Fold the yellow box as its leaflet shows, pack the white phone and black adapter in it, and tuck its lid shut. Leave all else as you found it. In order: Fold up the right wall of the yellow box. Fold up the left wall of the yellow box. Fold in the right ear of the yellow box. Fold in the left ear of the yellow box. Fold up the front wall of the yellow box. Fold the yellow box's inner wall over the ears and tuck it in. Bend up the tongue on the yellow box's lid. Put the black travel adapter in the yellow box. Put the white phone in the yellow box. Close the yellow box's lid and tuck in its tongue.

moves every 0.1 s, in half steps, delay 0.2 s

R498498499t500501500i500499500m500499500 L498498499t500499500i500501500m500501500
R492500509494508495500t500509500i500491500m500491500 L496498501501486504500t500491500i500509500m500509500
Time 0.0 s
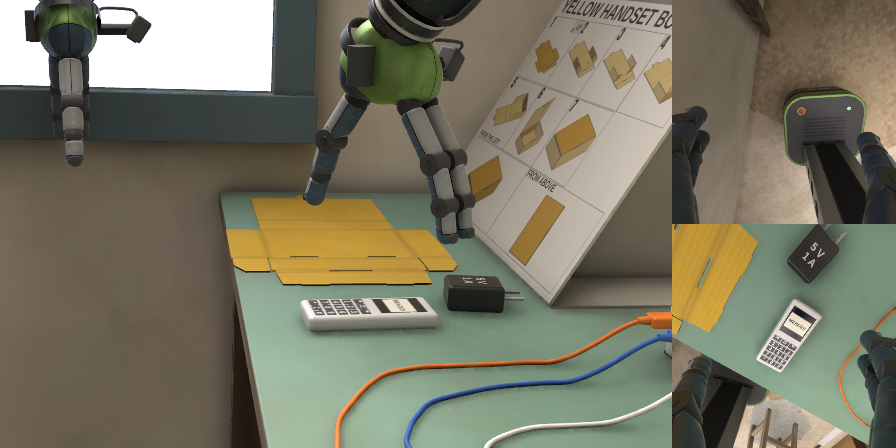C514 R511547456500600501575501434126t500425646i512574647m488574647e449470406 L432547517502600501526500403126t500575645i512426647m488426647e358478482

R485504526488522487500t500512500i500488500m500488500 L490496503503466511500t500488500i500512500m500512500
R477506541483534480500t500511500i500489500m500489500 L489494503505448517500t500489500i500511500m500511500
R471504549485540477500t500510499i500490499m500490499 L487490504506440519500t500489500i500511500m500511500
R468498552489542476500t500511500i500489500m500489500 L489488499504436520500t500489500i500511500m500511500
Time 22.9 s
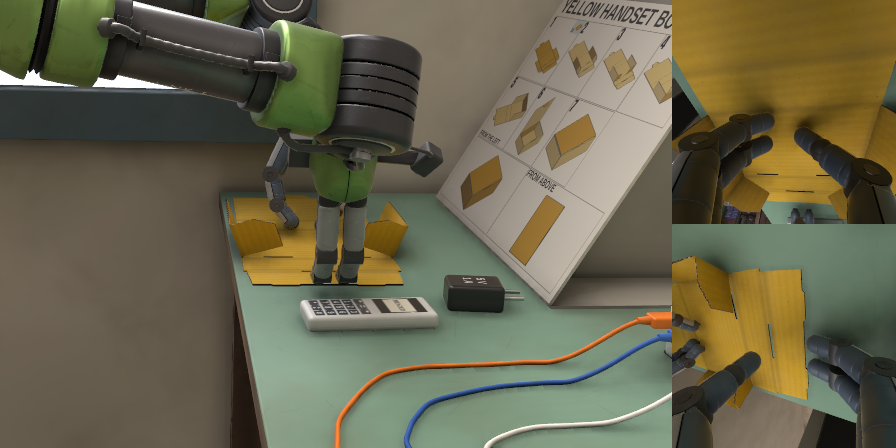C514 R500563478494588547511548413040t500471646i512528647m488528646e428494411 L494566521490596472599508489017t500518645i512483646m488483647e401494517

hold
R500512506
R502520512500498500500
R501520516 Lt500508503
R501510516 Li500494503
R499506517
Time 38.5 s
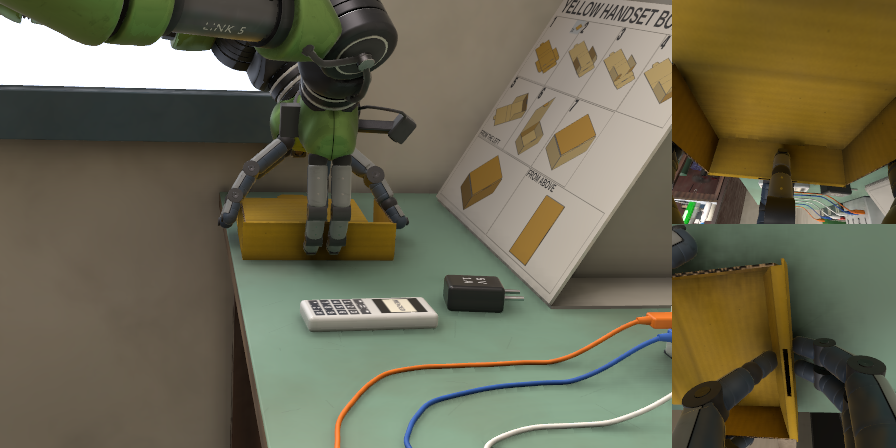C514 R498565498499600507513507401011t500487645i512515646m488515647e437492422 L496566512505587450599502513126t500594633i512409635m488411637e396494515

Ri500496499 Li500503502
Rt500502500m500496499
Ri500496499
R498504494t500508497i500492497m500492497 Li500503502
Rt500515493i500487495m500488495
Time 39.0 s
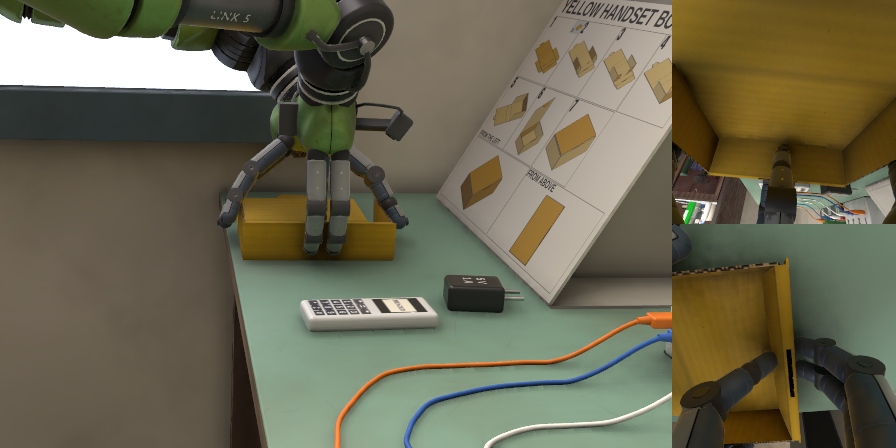C514 R498565498500600500513500401012t500486645i512515647m488515647e438492423 L496566512505587450599502513126t500593633i512408635m488411637e396494515

R498504492t500517491i500486494m500487494
Rt500517492m500487495
hold
R498502494t500514494m500489496
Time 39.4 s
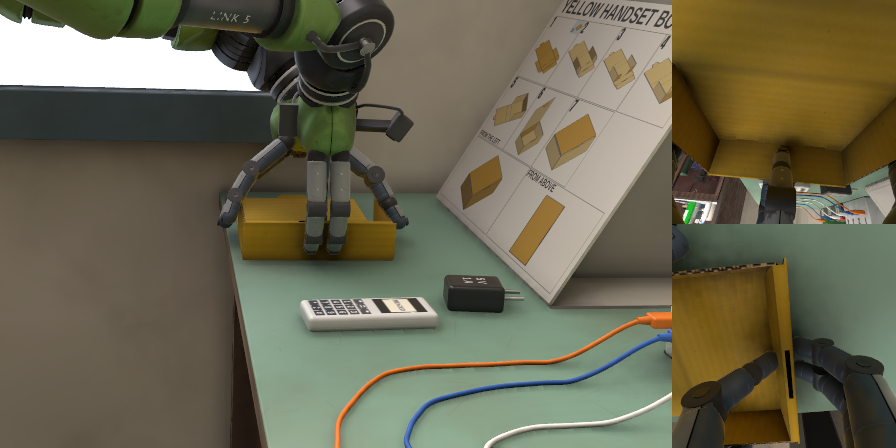C514 R498565498500600500513500401007t500488644i512513646m488513645e438492423 L496566512505587450599502513126t500593633i512408635m488411637e396494515

R497506497
R497510497
R497514497
R497518497
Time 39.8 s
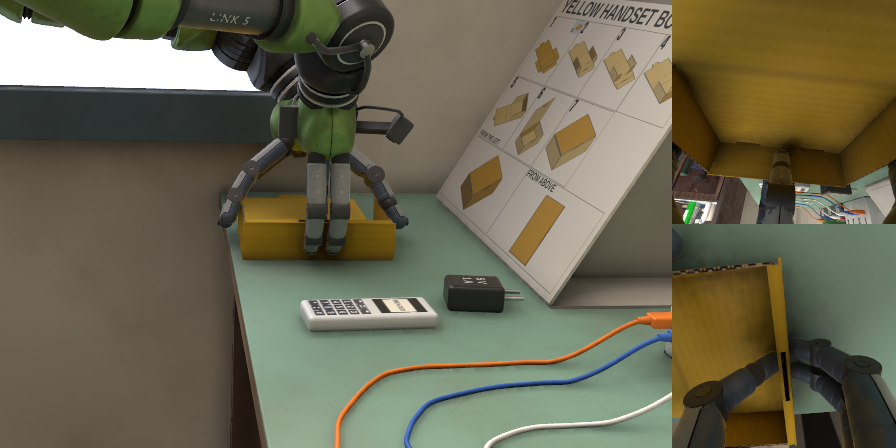C514 R498566498500600500513500401003t500491643i512510645m488510645e438492423 L496566512505587450599502513126t500593633i512408635m488411637e396494515

R497518497
Li500502501m500499499
hold
hold
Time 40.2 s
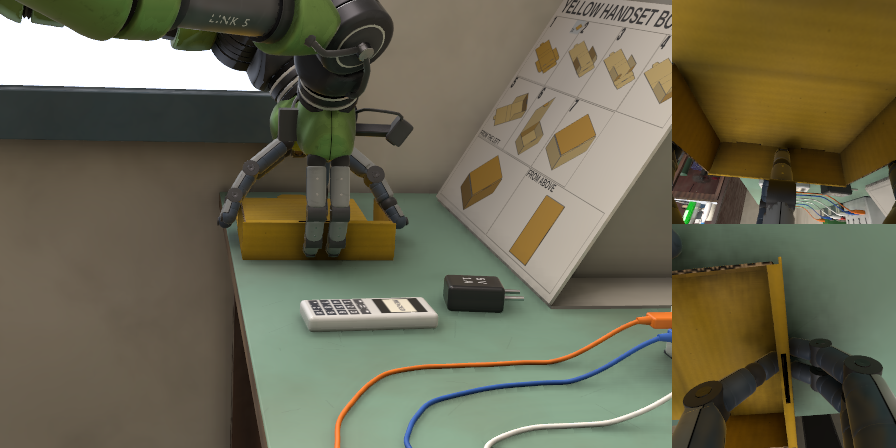C514 R498566498500600500513500401002t500491642i512511645m488511645e439492423 L496566512505587450599502513126t500593633i512408635m488411637e396494515

hold
R497506497t500510496i500491497m500492497 L499498498t500499501
R497500497t500508497i500493498m500493498 L498492501i500501500
R497500497t500507498i500494499m500494499 L497474505t500501499i500499499
Rt500506498m500495498 L498460507t500502498i500497498m500497498
Rt500505498i500495498m500495498 L497464505t500504497i500494497m500495497
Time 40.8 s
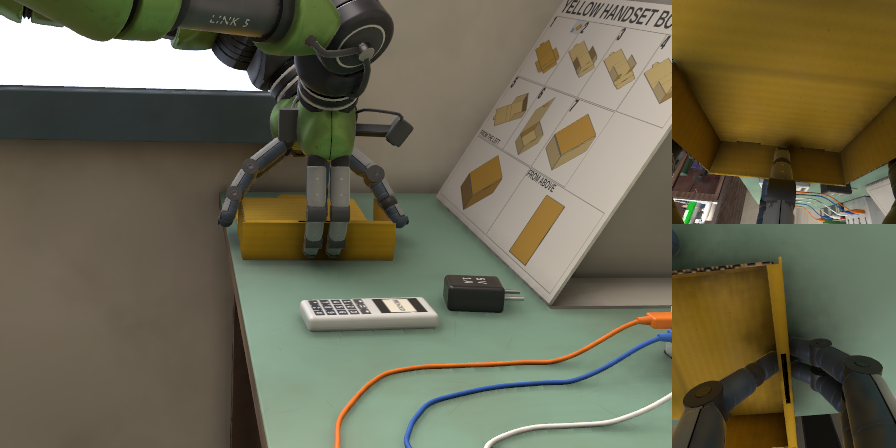C514 R498566498500600500513500401003t500491643i512511645m488511645e438492423 L496566513505587450599502513126t500593633i512409635m488410636e396494515

R497502497i500495498 Lm500494497
Rt500505498m500496498
Ri500496499m500496499
hold
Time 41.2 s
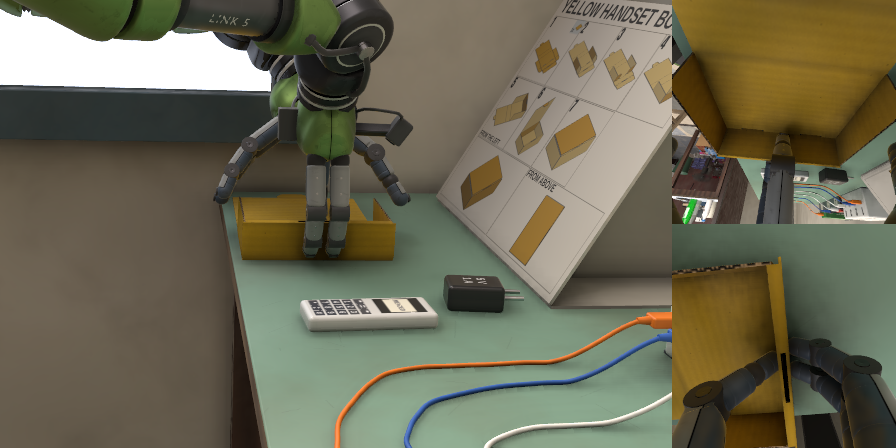C514 R498566497500600500513500401004t500490643i512511645m488511645e438492423 L496560514505587450599502513126t500596632i512404632m488405633e394494514

hold
hold
Rt500505499
L499498498
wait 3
L499484502509510495500t500491507i500509506m500508505
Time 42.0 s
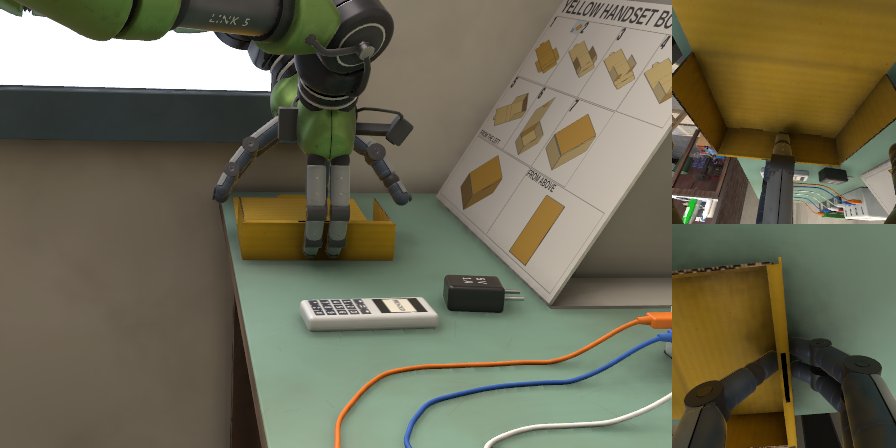C514 R498566497500600500513500401004t500490644i512511646m488511646e438492423 L496560513505587450599502513126t500596632i512403632m488404632e395494514

R499502496 L499470509520522490500t500488509i500513509m500512508
R500502485 L498466515527530486500i500512508
R502502472 L500472521529532485500t500487508i500510506m500510506
R506502458 L506484525527532486500t500486506i500514507m500513508
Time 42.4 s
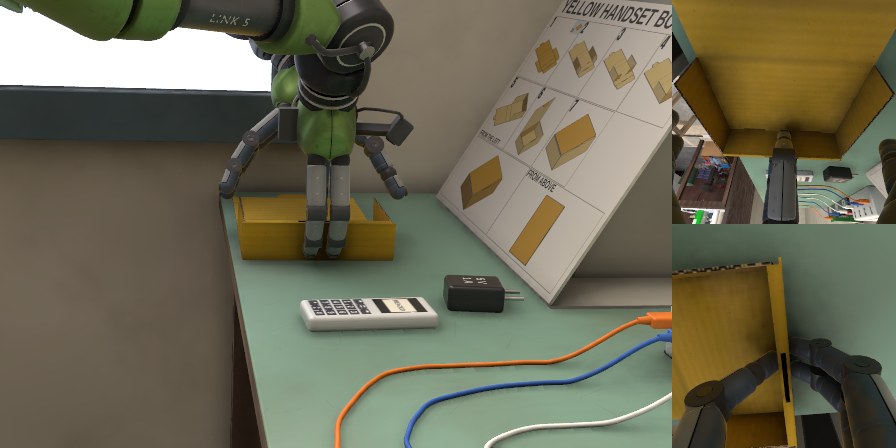C514 R498566497500600500513500401004t500490644i512511646m488511646e438492423 L496557515505590456600497506126t500588638i512411638m488411637e394494514

R508502450 L515492529527530486500t500487505i500513506m500513507
R510502445 L524498530529530485500t500489503i500511505m500512505
R510502438 L528500529529530485500t500487501i500509502m500512502
R510502436 L529502527529532485500t500488500i500514501m500512500
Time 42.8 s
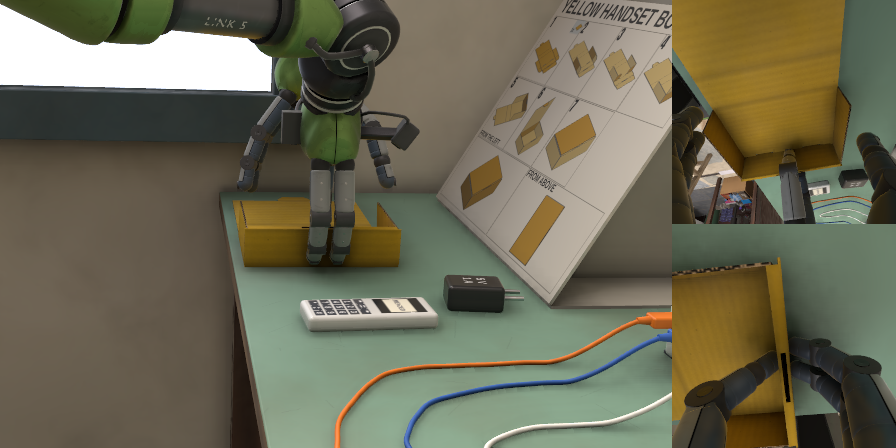C514 R500566491500600500513500401004t500490644i512511646m488511646e437493420 L498555520506596471598489485126t500573645i512425645m488424645e394494514

R510502436 L528502525529532485500t500489500i500512500m500512500
R510502438 L530502524529532485500t500489500i500511500m500511500
R509502441 L530502522529530485500t500488500i500511500m500512500
R510502449 L530504522529530485500t500489500i500512500m500512500
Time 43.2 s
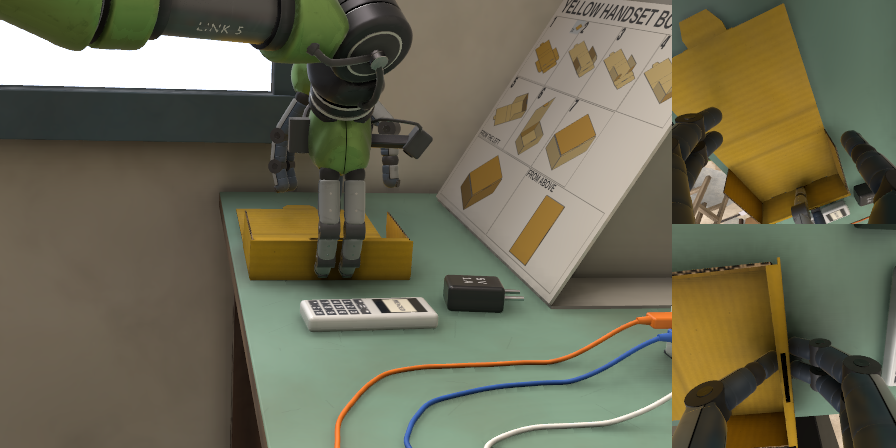C514 R502566480500600500513500401004t500490644i512511646m488511646e434493416 L503555525511599487592485464103t500559646i512440647m488439647e398494516

R506504458t500506498i500495499m500495498 L530506522529530485500t500489500i500512500m500512500
R504506472 L530506524527532486500t500489500i500511500m500512500
R502508485 L527510521527532486500t500496500i500511500m500511500
L519520515527532486500t500495500i500505500m500505500
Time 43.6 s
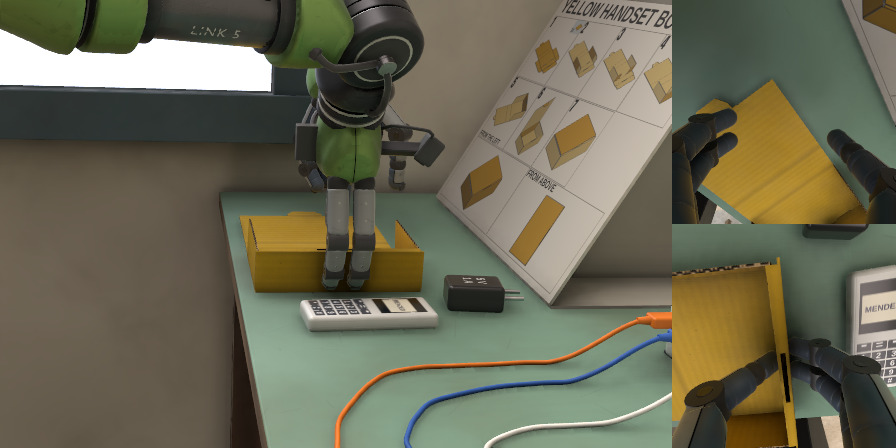C514 R503566472500600500513500401004t500490644i512511646m488511646e432494414 L509556530519598502582485445076t500546646i512453647m488453647e401494516

L508530506528530483500i500505500m500504500
R498502499 L500534500528530483500t500496500i500501500
L495530497527528486500t500499500i500502500
L497518497518520490500t500496500i500503500m500503500
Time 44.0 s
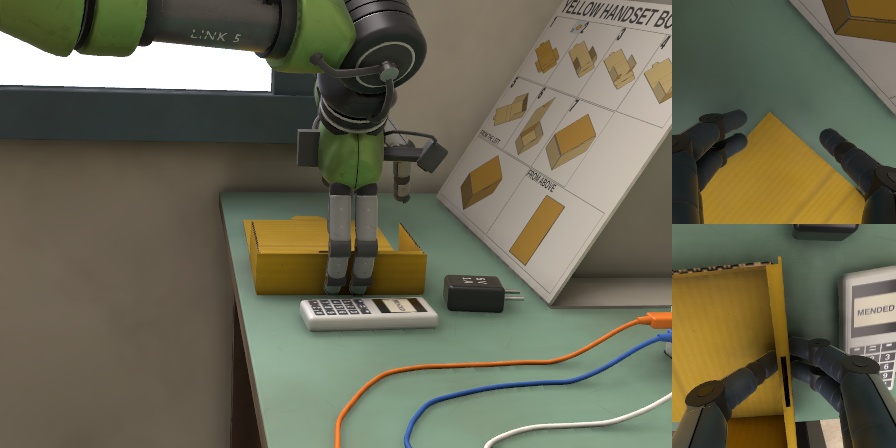C514 R504567471500600500513500401003t500490644i512511646m488511645e431494413 L513560533529595513568489428063t500540646i512460647m488460647e402494517

L498508499509510495500t500500499i500501500m500501500
hold
Lt500502500
hold
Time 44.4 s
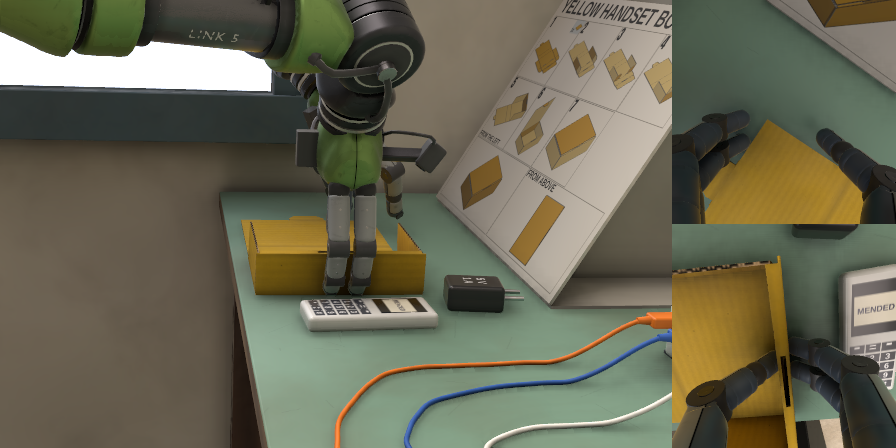C514 R504567471500600500513500401002t500491644i512510646m488510645e431494413 L512564533536591519559494420058t500538645i512462647m488462647e400494516

L498500499
L497510497
L498518492500502500500
L498516488
L500508485
L499506482
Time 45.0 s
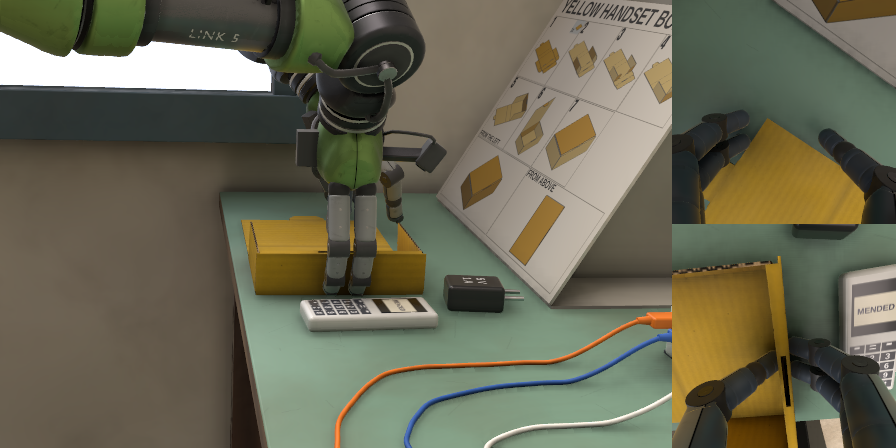C514 R504567471500600500513500401003t500490644i512511646m488511645e431494413 L512565532536591519559494419060t500540646i512462647m488462647e400494516

Rt500507498i500494498 L499504482
L500498485
L499488490m500503500
L498472492m500505500
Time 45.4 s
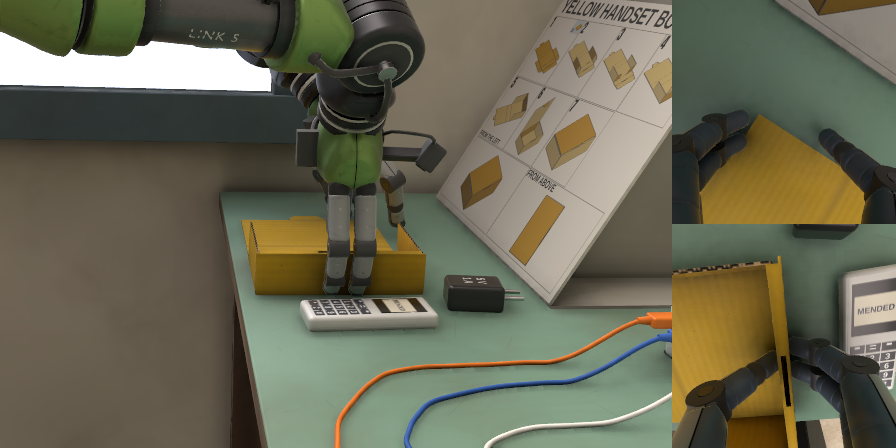C514 R504567471500600500513500401003t500490644i512511646m488511645e431494413 L513566530536591520558494419062t500540646i512462647m488460646e400494517

L498456492m500507500
Rt500505498m500495499 L498442486m500508500
Rt500504498i500494498 L500432479m500509500
L501424468m500510499
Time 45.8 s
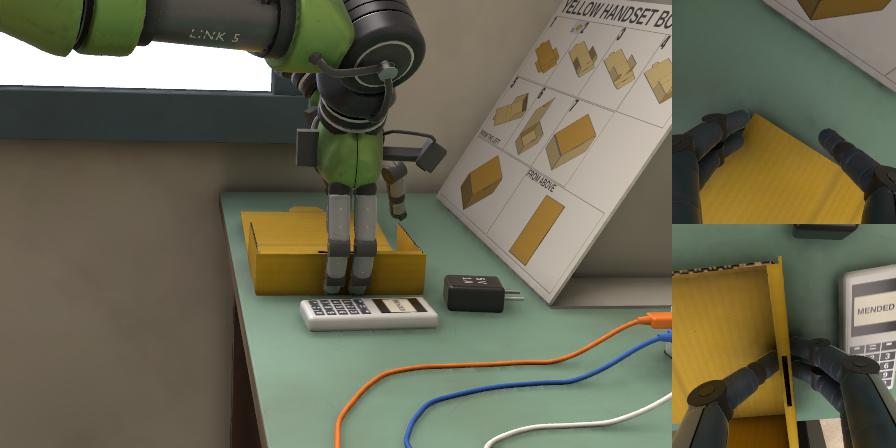C514 R504567471500600500513500401003t500491644i512511647m488512646e431494413 L513562529536591519558494419063t500540646i512462647m488457647e399494517

Rt500503499i500494498 L502422460m500512499
Rm500495499 L505422446
L505432446m500513498
Rt500504498 L497464489m500512498
